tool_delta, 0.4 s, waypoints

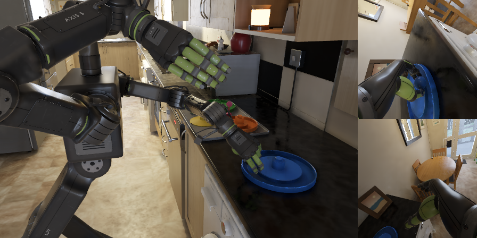R 62 97 526, 76 61 22, 28 0 -96, 96, tips 15 -12 123, 21 106 124, 4 106 125, -13 107 122, -28 104 102. L 246 484 774, 51 84 18, -39 4 92, 31, tips 15 -22 124, 24 -68 126, 7 -68 125, -10 -43 56, -22 -42 51. Base. Camera 528, 0 37 93, 100 1 0

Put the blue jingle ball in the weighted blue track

R500500500500500500500 L507500513500500500486t502481495i498512497m500507498r500500500l500500500 B500500500
